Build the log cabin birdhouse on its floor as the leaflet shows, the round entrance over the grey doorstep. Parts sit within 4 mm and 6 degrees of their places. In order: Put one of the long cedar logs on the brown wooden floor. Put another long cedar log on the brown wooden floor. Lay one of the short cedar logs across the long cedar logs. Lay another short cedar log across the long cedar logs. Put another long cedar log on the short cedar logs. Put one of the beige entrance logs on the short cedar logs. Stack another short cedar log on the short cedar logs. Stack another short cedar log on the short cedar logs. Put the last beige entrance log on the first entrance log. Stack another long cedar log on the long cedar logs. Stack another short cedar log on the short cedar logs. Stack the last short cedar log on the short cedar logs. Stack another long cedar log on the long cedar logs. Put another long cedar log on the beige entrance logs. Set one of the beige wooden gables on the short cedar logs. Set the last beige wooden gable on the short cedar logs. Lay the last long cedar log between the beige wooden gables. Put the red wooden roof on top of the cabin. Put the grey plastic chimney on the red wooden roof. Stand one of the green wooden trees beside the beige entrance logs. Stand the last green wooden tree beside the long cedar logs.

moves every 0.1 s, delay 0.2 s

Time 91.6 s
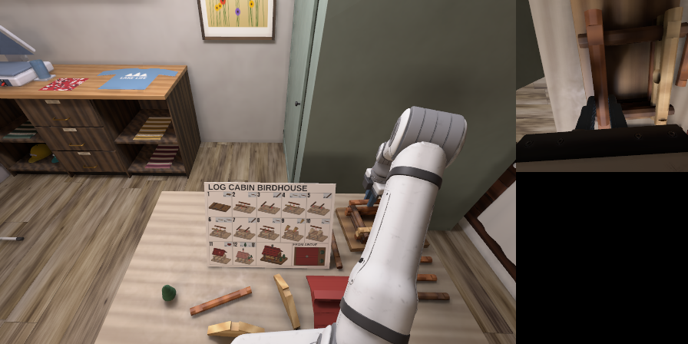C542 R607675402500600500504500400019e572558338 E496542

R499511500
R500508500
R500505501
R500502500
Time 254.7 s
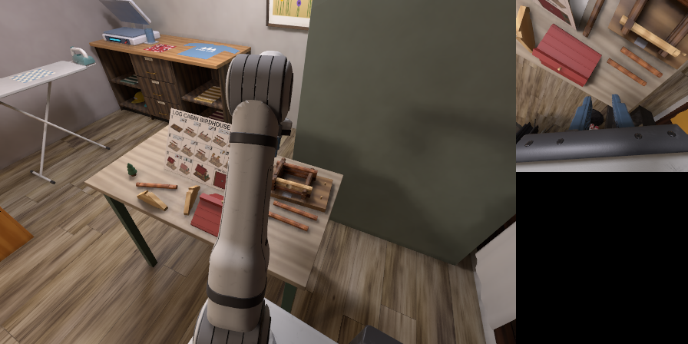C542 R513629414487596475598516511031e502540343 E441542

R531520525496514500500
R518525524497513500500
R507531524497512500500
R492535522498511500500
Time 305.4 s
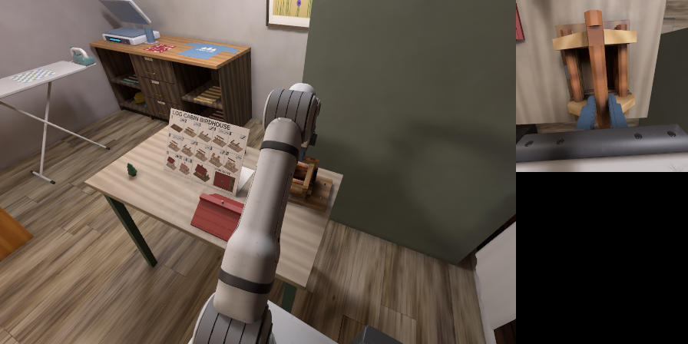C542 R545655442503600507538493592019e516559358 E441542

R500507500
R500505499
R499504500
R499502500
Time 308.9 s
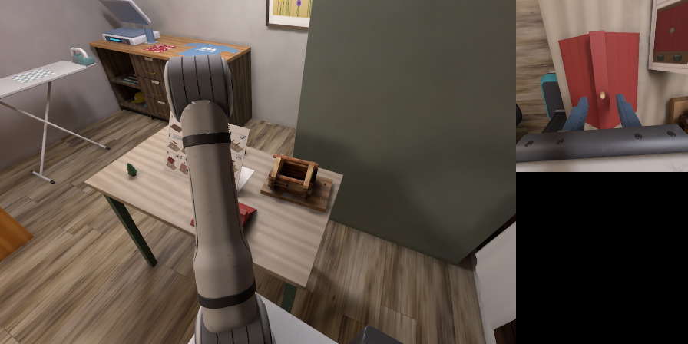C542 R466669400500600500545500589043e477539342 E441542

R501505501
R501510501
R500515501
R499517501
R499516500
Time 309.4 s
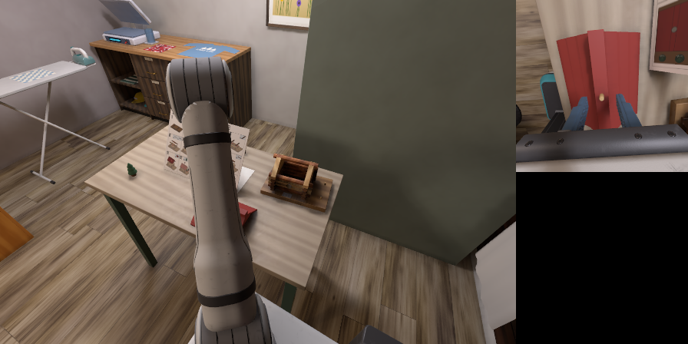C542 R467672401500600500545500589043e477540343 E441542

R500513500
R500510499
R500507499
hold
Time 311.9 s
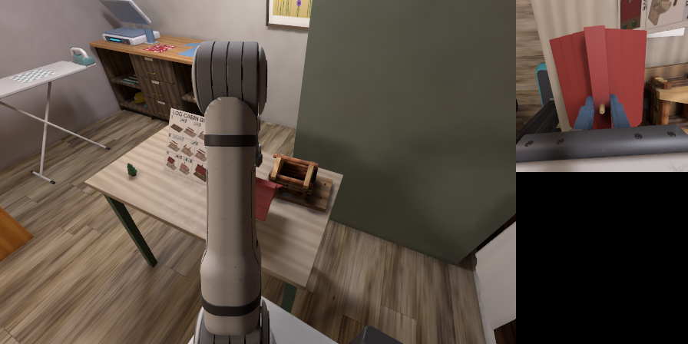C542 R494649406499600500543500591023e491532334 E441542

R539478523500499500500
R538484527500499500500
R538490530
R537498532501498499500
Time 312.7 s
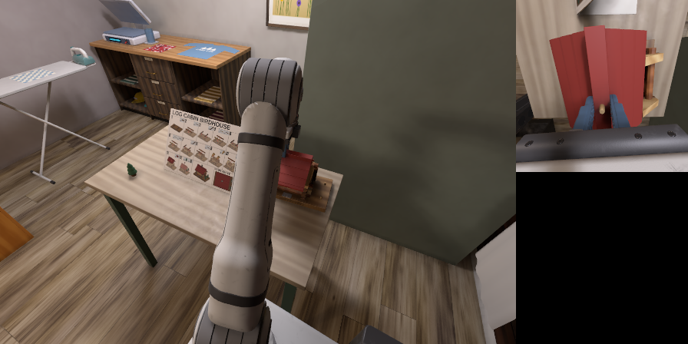C542 R527637428500600500538500592023e505542345 E441542

R522518529
R515514519
R508510510
R502505504
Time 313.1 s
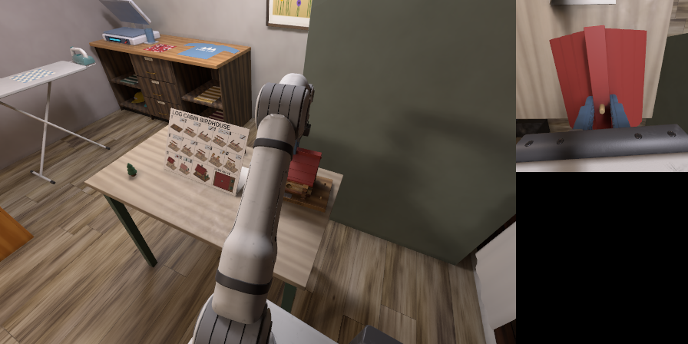C542 R538645441500600500538501592023e512557357 E441542

R500501501
hold
hold
hold
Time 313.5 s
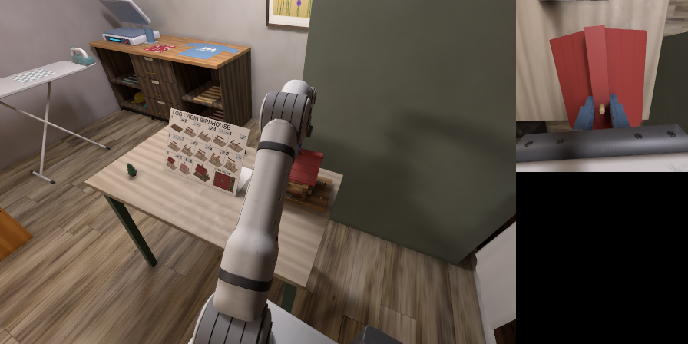C542 R540648444500600500538500592023e514561360 E441542

R499506499
R499512498
R499514499
R499511500
R499508500
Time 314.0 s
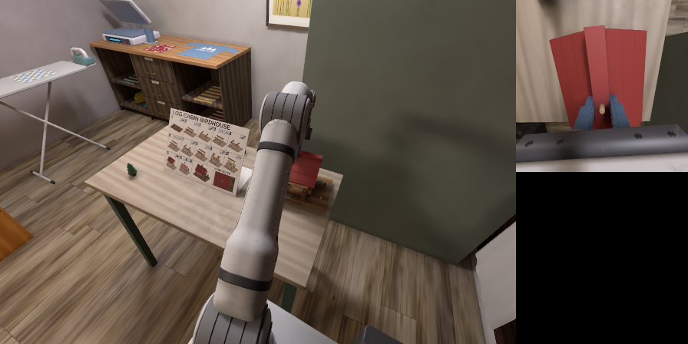C542 R540651444500600500538500592023e514561360 E441542

R500506500
R500504501
R500502501
hold
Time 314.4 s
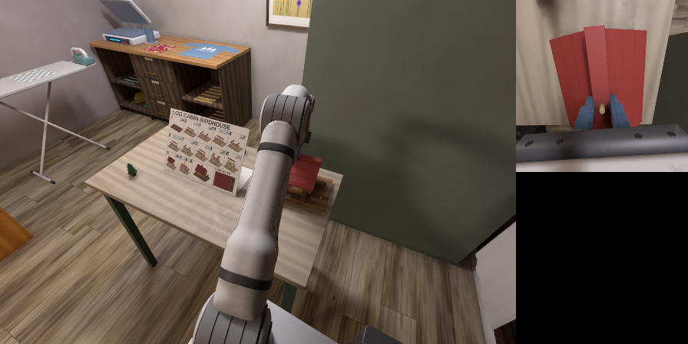C542 R540655444500600500538500592023e514563361 E441542

hold
R500500500500500500514
hold
hold
hold
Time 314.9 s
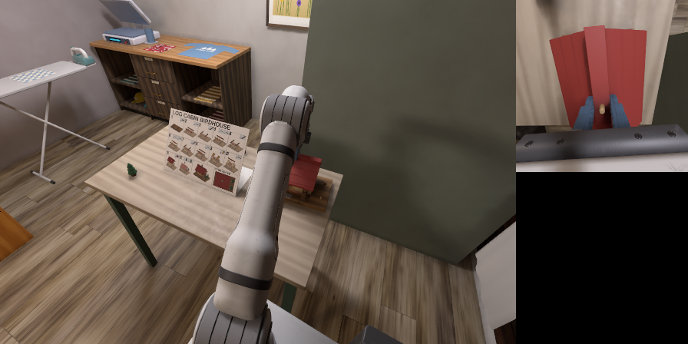C542 R540655444500600500538500592026e514563361 E441542

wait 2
R500497499
R500491499
R500480499
R500468499
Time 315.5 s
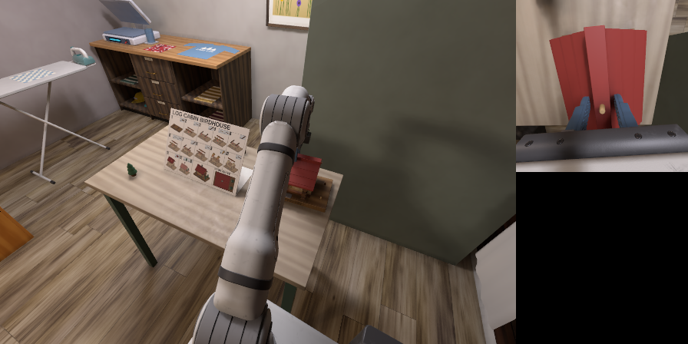C542 R540655444500600500538500592037e514563361 E441542

R500464499
R500467499
R500475500
R499483500
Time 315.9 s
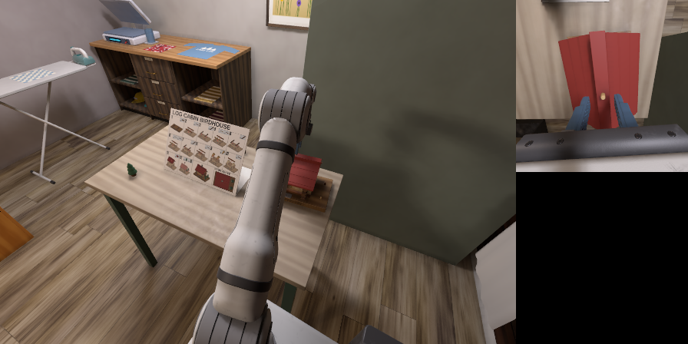C542 R540643444500600500538500592037e513559358 E441542

R499490500
hold
hold
hold
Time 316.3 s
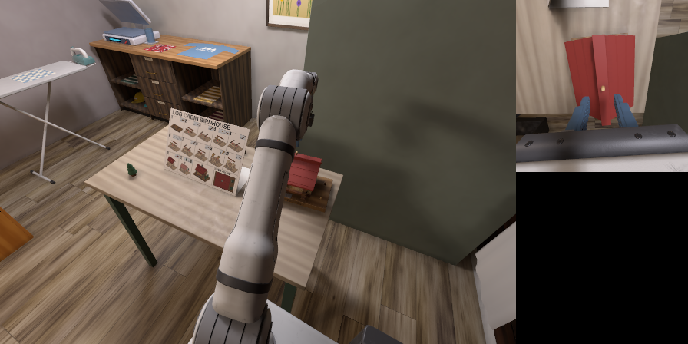C542 R540635444500600500538500592037e513557357 E441542

B501500499
B506500495
B512500489
B518500480
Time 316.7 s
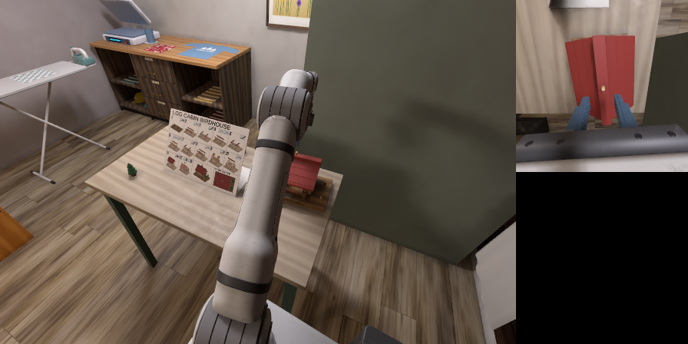C542 R540635444500600500538500592037e513557357 E441542

R500500501 B524499472
B530499464
R501500500 B536499459
B541498453
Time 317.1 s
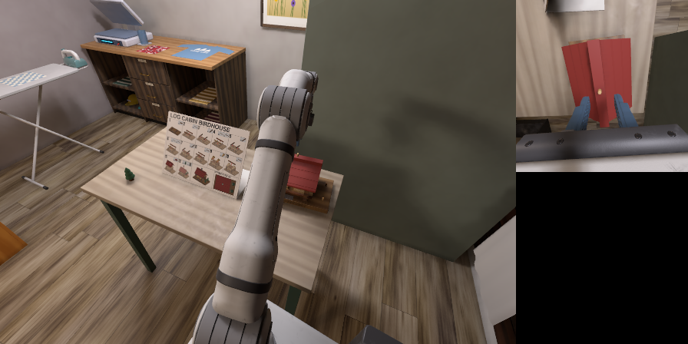C542 R540635444500600500538500592037e513557357 E441542

B546498447
R501500500 B550497440
R501501501 B552497437
B554496433
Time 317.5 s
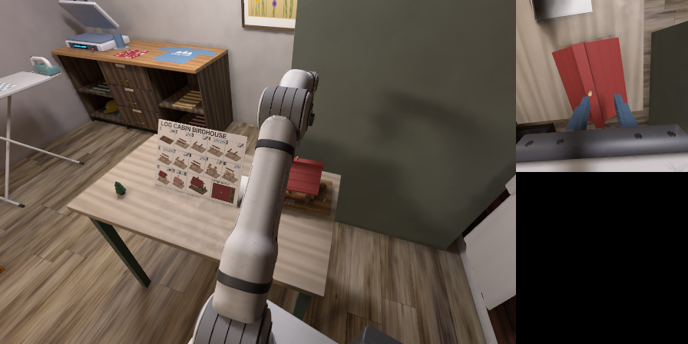C542 R540635444500600500538500592037e514557356 E441542

B557494430
B558493428
B556494431
B554494431
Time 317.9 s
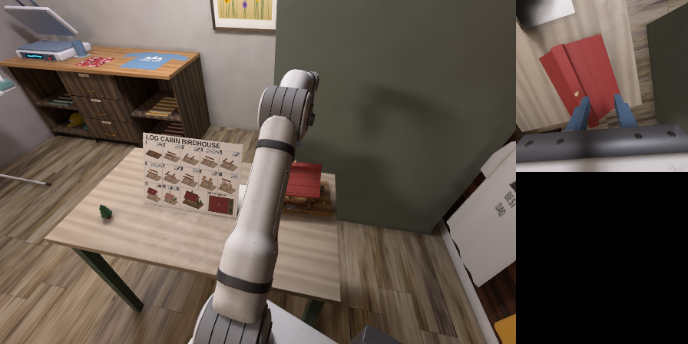C542 R541635444500600500538500592037e514557356 E441542

R504497496 B555491438
B554489447
R497504504 B548493458
R501497496 B543493463
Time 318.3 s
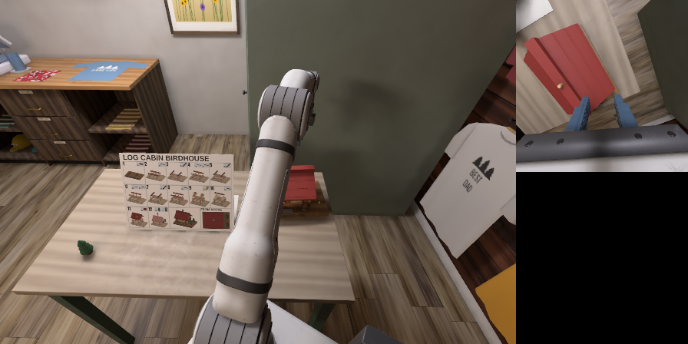C542 R541635444500600500538500592037e514557355 E441542

B539491473
R498503504 B535491478
B529492481
B525491486
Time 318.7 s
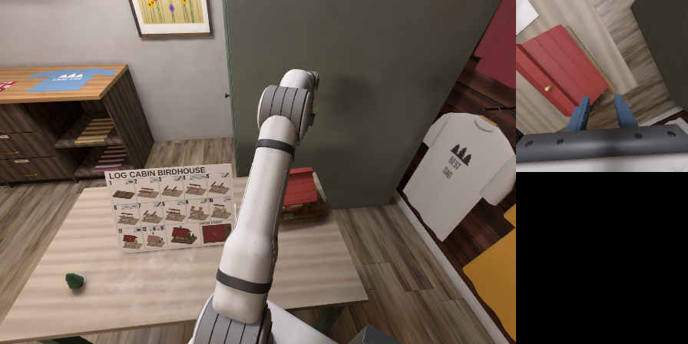C542 R540635443500600500538500592037e514557355 E441542

R500499500 B520490494
B513490500
B507490505
hold
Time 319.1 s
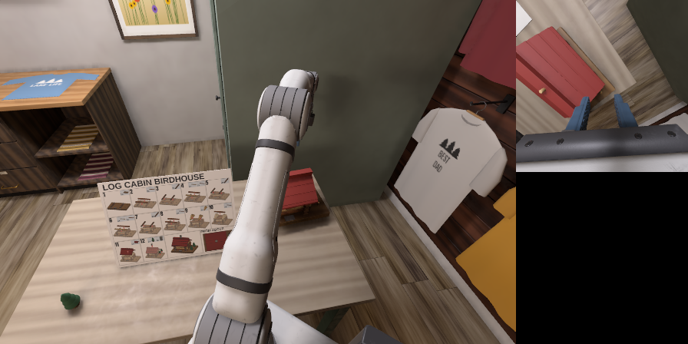C542 R540635443500600500538500592037e514557356 E441542

hold
hold
hold
hold
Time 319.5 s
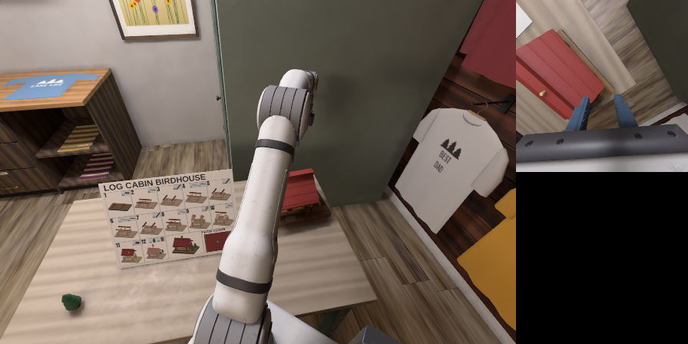C542 R540635444500600500538500592037e513557357 E441542

hold
hold
hold
R493499499500501500508 B500500500
R483500498500503500500
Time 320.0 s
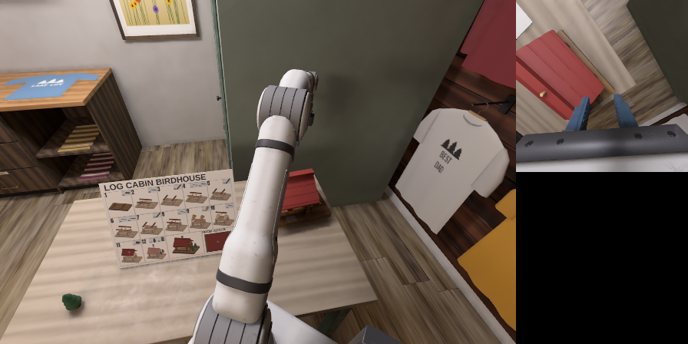C542 R540635444500600500538500592037e513557357 E441542

R467508496500507500500
R454519494500511500500
R446527493500513500492
R443529492500515500500
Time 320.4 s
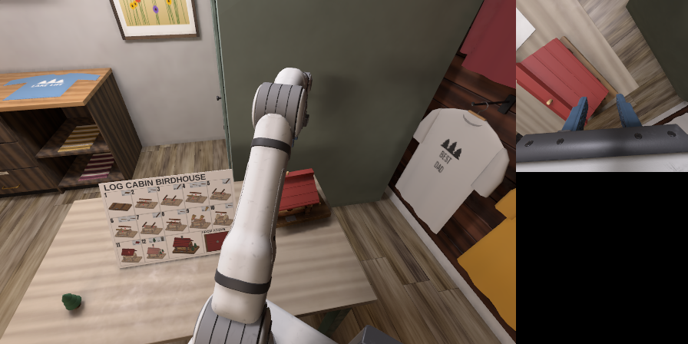C542 R533636443500600500543500590045e509555356 E441542

R442530492500516500500
R442532491500517500508
R442533491500518501500
R441533492500518501500
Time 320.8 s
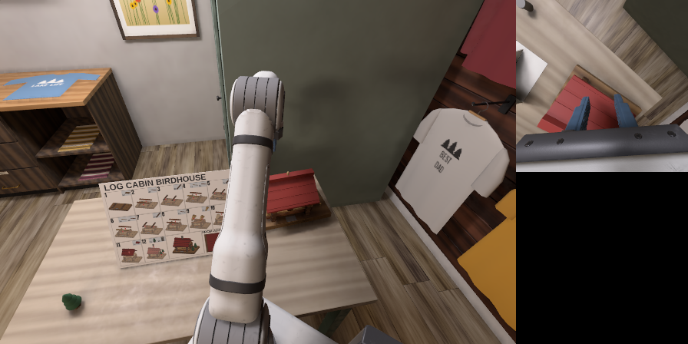C542 R509648440501600500561500579037e498552356 E441542

R441532493500518500500
R441531493500518500500
R440530492500518501500
R440530492500517501500
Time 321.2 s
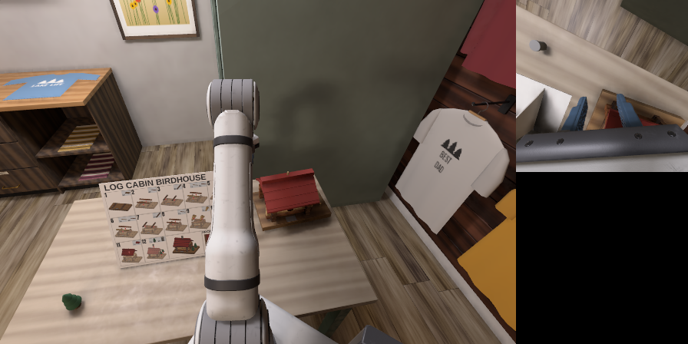C542 R485662437501600500579500561045e487554358 E441542

R441530493500516500500
R444530494500514500500
R452527494500512501500
R462523494501509501500
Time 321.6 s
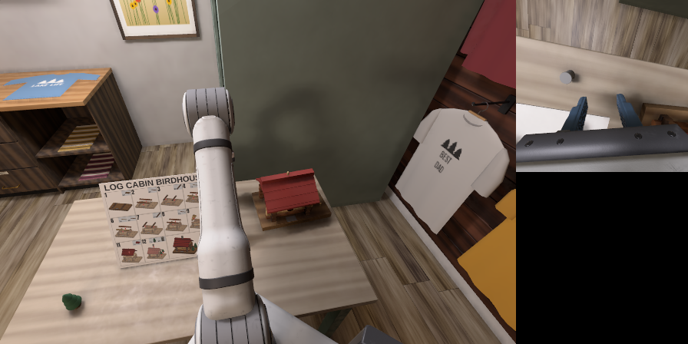C542 R460675434501600500592500539045e473560362 E441542

R476516496501506500500
R487511498500503500500
R495505499
hold
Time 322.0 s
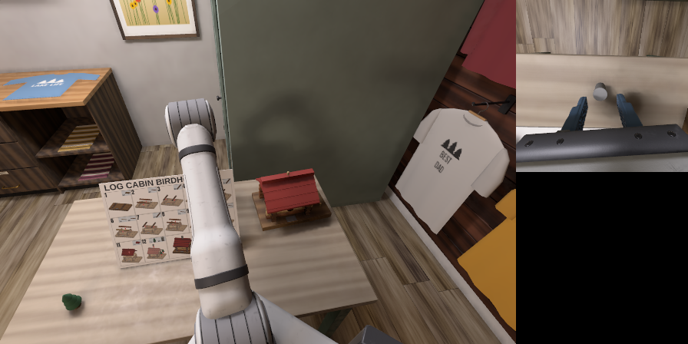C542 R443685432501600500597499526045e464567363 E441542

hold
hold
hold
hold
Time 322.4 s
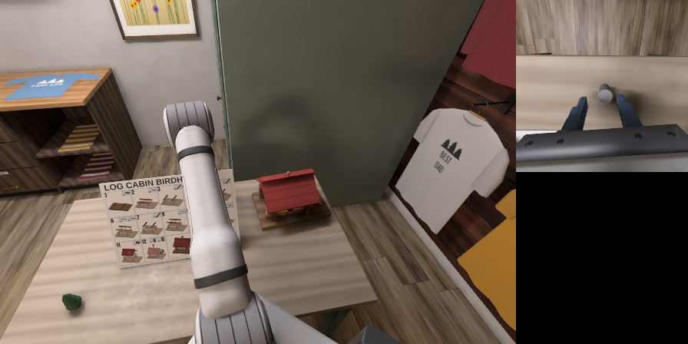C542 R442686432500600500597500525045e463568364 E441542

R503504501
R505509502
R504514501
R502515501
R500512500
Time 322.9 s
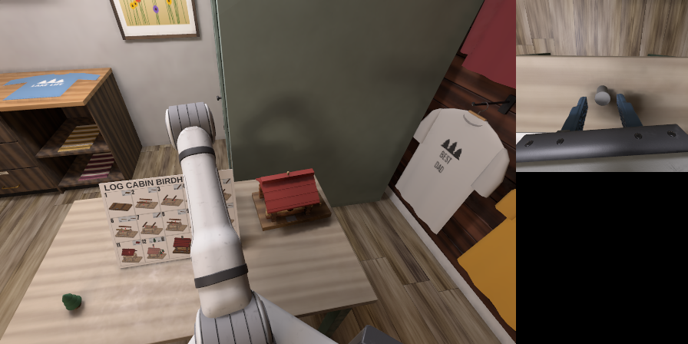C542 R443689432500600500597500525045e463569365 E441542

R500508500500500501469
R500504499
hold
hold
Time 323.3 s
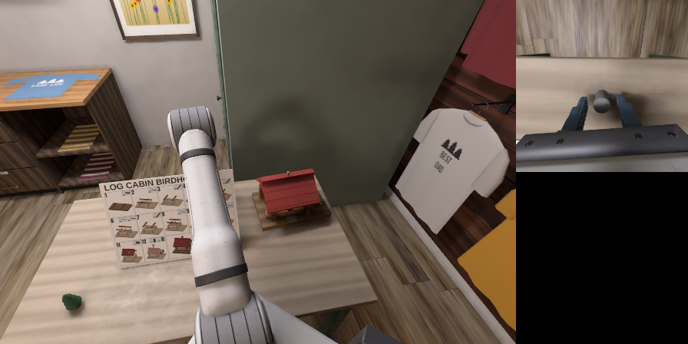C542 R443693432500600500597500525040e463572366 E441542

hold
hold
R500498500
R501491500
R503481500
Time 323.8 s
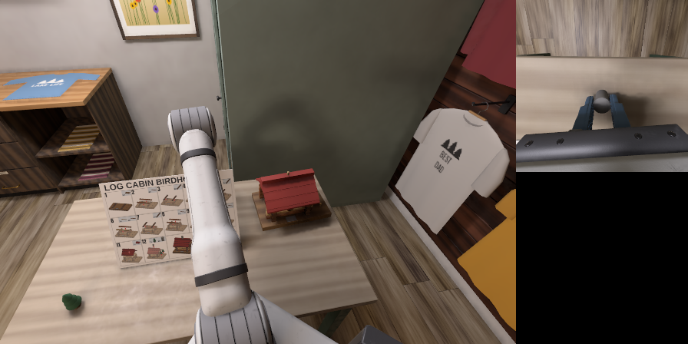C542 R443694432500600500597501525024e463572366 E441542

R516470503
R531463506
R543459508500501500500
R548457508
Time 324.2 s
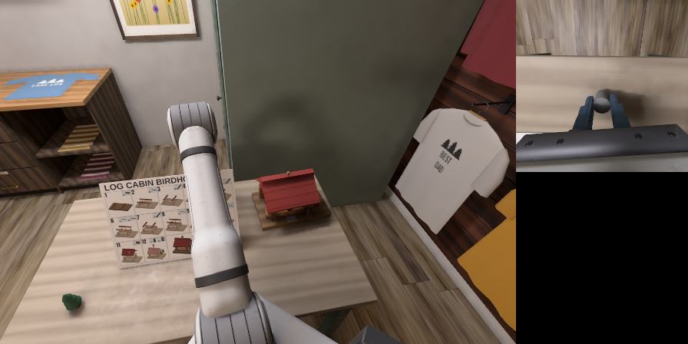C542 R446687433500600500597500525024e466568364 E441542

R550457508
R550458508
R552461505
R554462501
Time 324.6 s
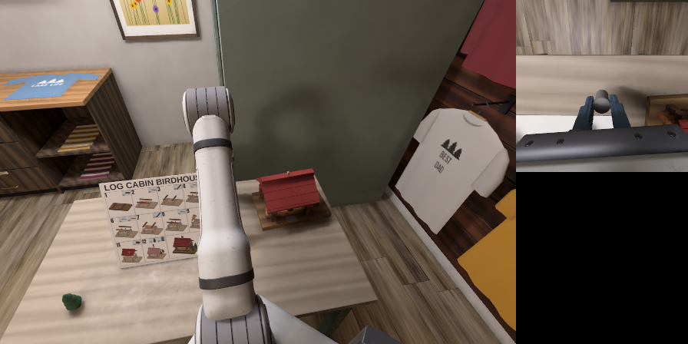C542 R465669436499600500597501525024e477558360 E441542

R555465495
R555468489
R555473481
R556477474
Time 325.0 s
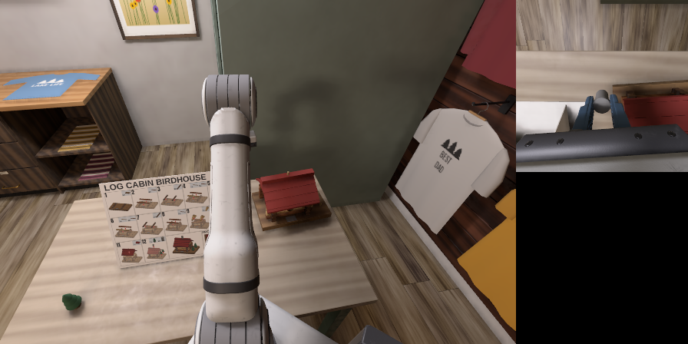C542 R487653436499600500597501524024e488550355 E441542

R556481469500501499500
R555485468
R547489470
R538492475
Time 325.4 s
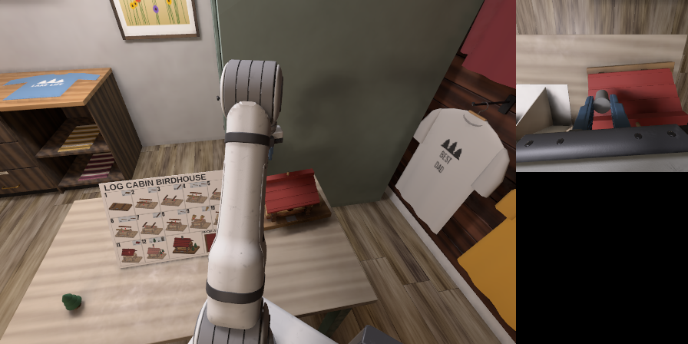C542 R510643426499600500597500524024e499541345 E441542

R525496483
R515500490
R506501495
hold
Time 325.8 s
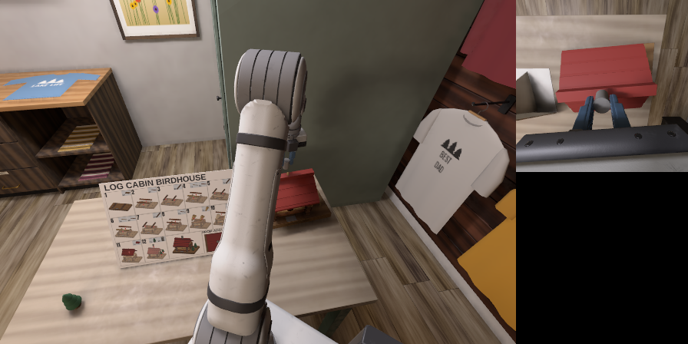C542 R527639415500600500597500524024e505536337 E441542

R500500500
hold
hold
hold
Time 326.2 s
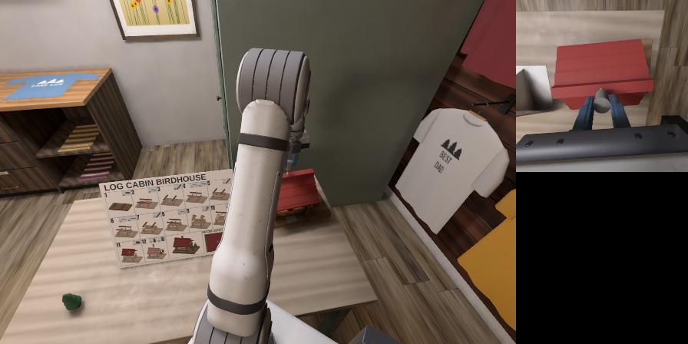C542 R528640414500600500597500524024e505535336 E441542

R500501500
R500503500
R500505499
R500506499
R500506500
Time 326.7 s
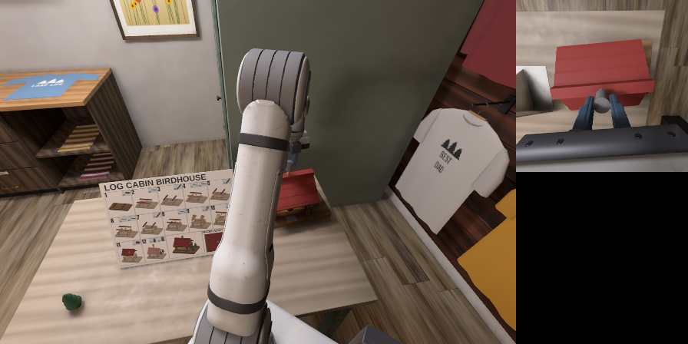C542 R528641414500600500597500524024e506536337 E441542

R500506500
R500505500
R500505500
R500506500
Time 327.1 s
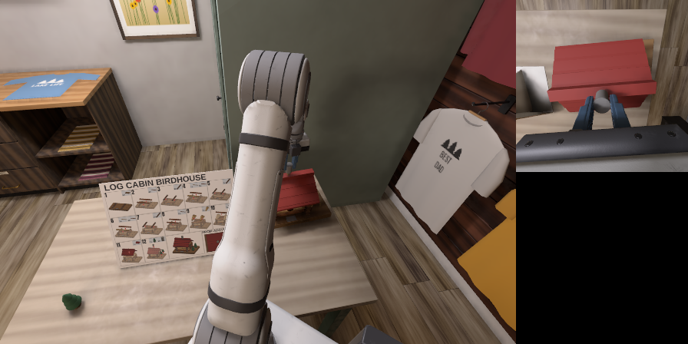C542 R528643414500600500597500524024e506536337 E441542

R500506500
R500505501
R500503501
hold
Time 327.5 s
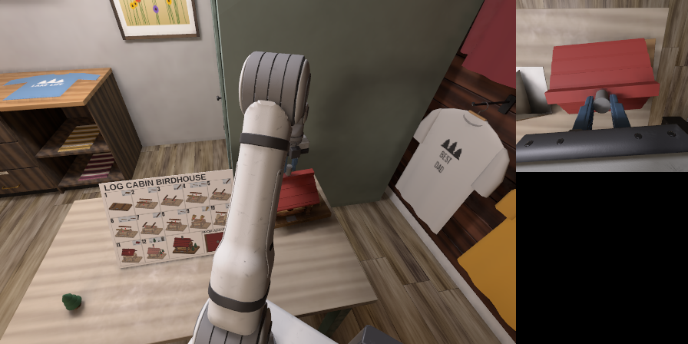C542 R528646414500600500597500524024e506537338 E441542

hold
R500500500500500500514
R500500500500500500509
hold
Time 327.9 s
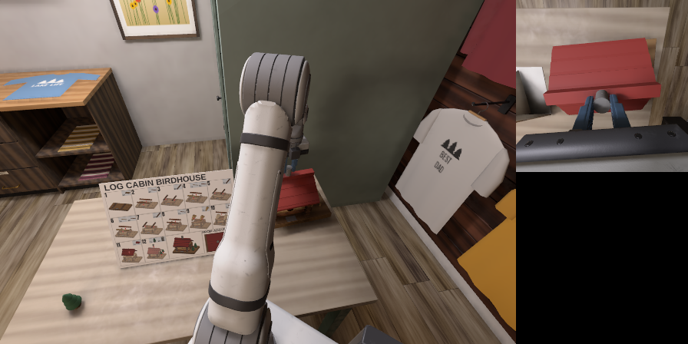C542 R528646414500600500597500524024e506538339 E441542

hold
R500499500500500500506
R500493500
R500485500500500500528
R495479500500501500500
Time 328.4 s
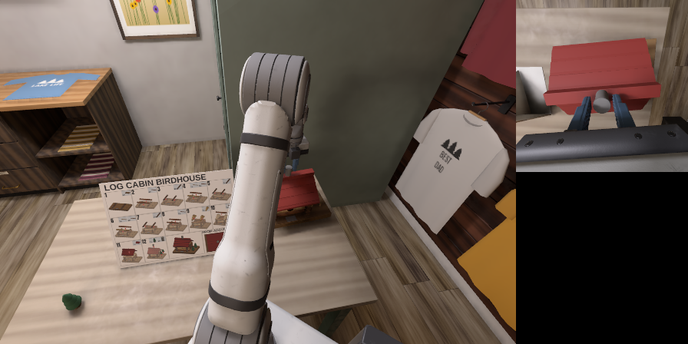C542 R528646414500600500597500524034e506538339 E441542

R488477500500502500500
R473483501499504500500
R458491501499506500500
R447502502498508500500
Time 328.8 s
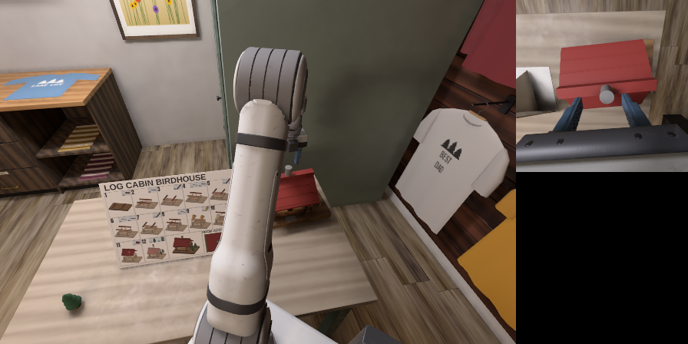C542 R525638414500600500598500522061e504535336 E441542

R442511503498510500500
R440517503497511500500
R439518502497512500500
R439517502497512500500
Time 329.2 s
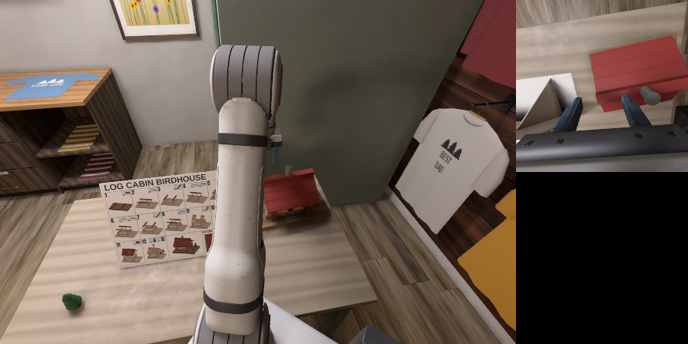C542 R503640415500600497600500509061e496534336 E441542

R440516503497512501500
R440516502497513501500
R439517501497514501500
R438516501497514501500
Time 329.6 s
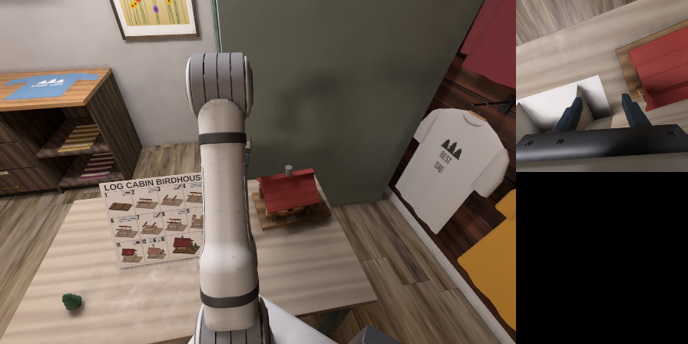C542 R477647417500600492600500491061e485538342 E441542

R439516502497514501500
R438515502497513502500
R437516502497513502500
R436516502497514502500
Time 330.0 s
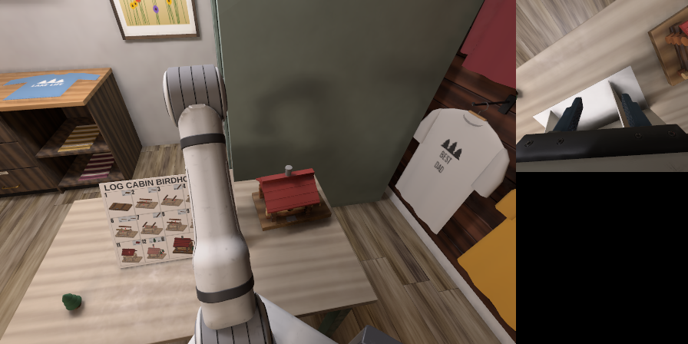C542 R452654417497599488596499471061e474544348 E441542

R436517502497514502500
R437516503498513502500
R438516503498513502500
R437517503498512502500
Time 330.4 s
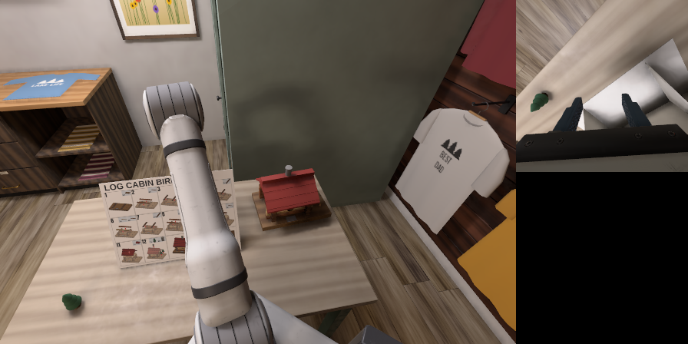C542 R425660418492599485588499453061e461554353 E441542

R437518503498511502500
R438518503498511503500
R441517502499510503500
R449515502499508502500
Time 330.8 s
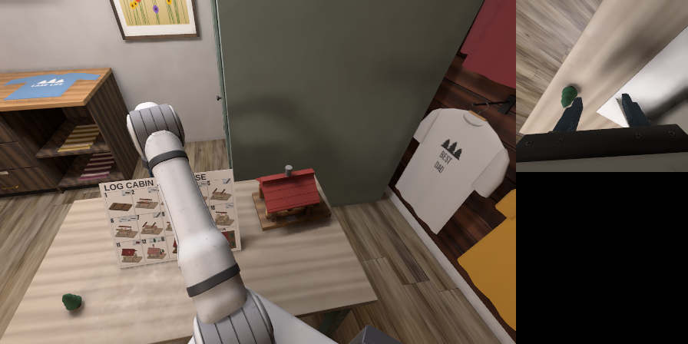C542 R398668420488598483579499438061e448567357 E441542

R458512502499507501500
R471510503500505501500
R483509503
R493506502500501501500
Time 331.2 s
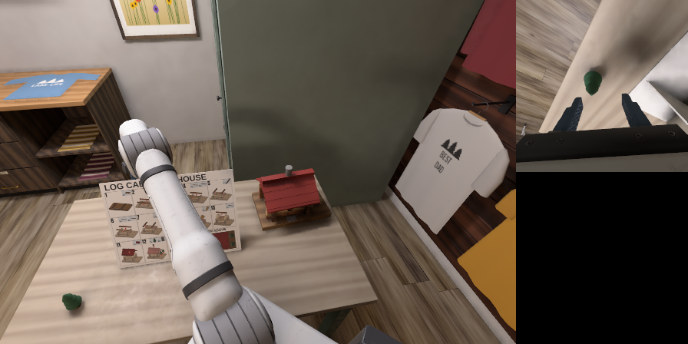C542 R378674421484597483571499430061e437582358 E441542

hold
hold
hold
hold
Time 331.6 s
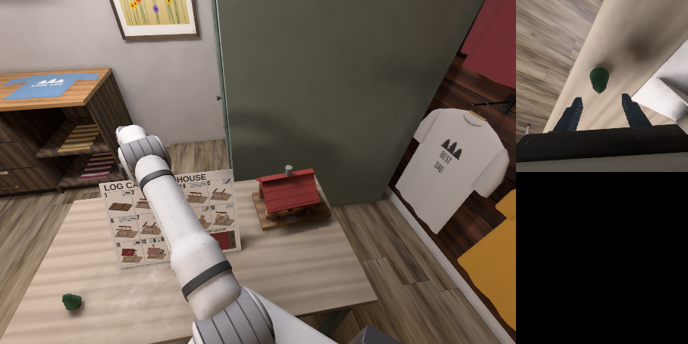C542 R375676421483597483570500429061e435588359 E441542

R501504502
R501510504
R501520504
R500528503
R500530501
